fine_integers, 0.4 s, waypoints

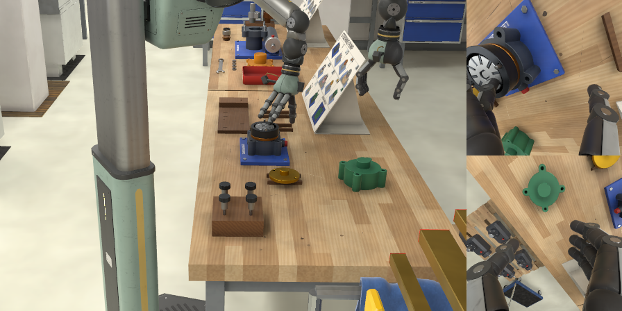R 551 -293 257, -4 1 -100, -56 83 3, 75, tips 0 -47 145, 23 45 146, 0 45 147, -23 45 147. L 441 22 86, -25 -12 -96, 87 41 -27, 126, tips 0 76 145, 23 -103 129, 0 -75 146, -23 -102 129. Base. Camera -657 -1524 806, 47 78 -41, 86 -51 1
55050,-29276,25745,9024,-29674,-272,7485,0,-4730,14452,2303,4532,14630,0,4526,14661,-2303,4477,14682,44101,2203,8586,-15890,-25145,3467,12610,0,7623,14450,2303,-10255,12905,0,-7521,14596,-2303,-10246,12931,0,0,0

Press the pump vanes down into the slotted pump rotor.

55047,-29279,25745,9025,-29673,-273,7412,0,-4716,14452,2303,4603,14631,0,4566,14658,-2303,4553,14663,43720,2122,8485,-15900,-25160,3447,12610,0,7609,14458,2303,-10263,12897,0,-7240,14724,-2303,-10241,12936,-9,-6,1
